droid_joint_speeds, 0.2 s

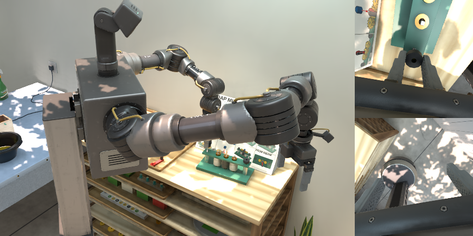R joints 120 42 -116 97 -83 21 142, 533 -354 373, 0 0 -100, 0 -100 0, 110. L joints 85 32 -108 96 -70 -6 108, 515 243 125, 0 0 -100, -72 -70 0, 28. Torso joints 904. Base. Camera -66 -1075 1029, 27 84 -47, 95 -30 2

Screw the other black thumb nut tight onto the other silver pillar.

[0.00, 0.01, -0.01, -0.01, 0.00, 0.00, -0.02, 0.00, -0.02, -0.02, 0.00, -0.01, 0.01, -0.02, 0.01, 0.84, 0.000, 0.000, 0.000, 0.00]
